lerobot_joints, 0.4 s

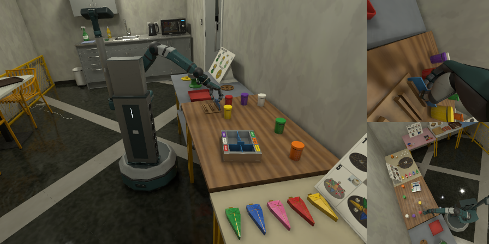R joints 106 33 89 13 -41, -133 -647 51, -44 -12 -89, 27 -96 0, 17, tips 15 30 124, 21 62 126, 4 62 126. Torso joints 472. Base. Camera -1548 -627 691, 86 14 -50, 13 -99 -6
{"j1.pos": 105.7, "j2.pos": 32.9, "j3.pos": 89.2, "j4.pos": 13.0, "j5.pos": -40.6, "grip.pos": 18, "thumb_x.pos": 15.2, "thumb_y.pos": 30.3, "thumb_z.pos": 124.3, "index_x.pos": 20.9, "index_y.pos": 62.4, "index_z.pos": 125.5, "middle_x.pos": 3.9, "middle_y.pos": 62.4, "middle_z.pos": 125.6, "t1.pos": 472.3, "forward.pos": 0.0, "left.pos": 0.0, "turn_left.pos": 0.0}

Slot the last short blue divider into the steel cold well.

{"j1.pos": 105.7, "j2.pos": 32.9, "j3.pos": 89.3, "j4.pos": 13.0, "j5.pos": -40.6, "grip.pos": 5, "thumb_x.pos": 15.2, "thumb_y.pos": 35.3, "thumb_z.pos": 124.3, "index_x.pos": 21.0, "index_y.pos": 55.2, "index_z.pos": 125.7, "middle_x.pos": 3.8, "middle_y.pos": 55.1, "middle_z.pos": 125.8, "t1.pos": 472.3, "forward.pos": 0.1, "left.pos": 0.0, "turn_left.pos": 0.0}
